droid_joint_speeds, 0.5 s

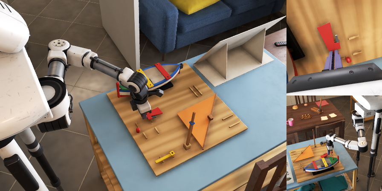R joints -76 84 99 134 -75 -83 -54, 600 44 54, 11 -2 -99, -10 -100 1, 5. Torso joints 679. Base. Camera 243 -633 1073, 30 58 -76, 88 -47 -1

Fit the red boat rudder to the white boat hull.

[0.35, 0.40, -0.27, -0.37, -0.29, -0.33, 0.53, 1.00, 0.001, 0.000, 0.000, 0.000]
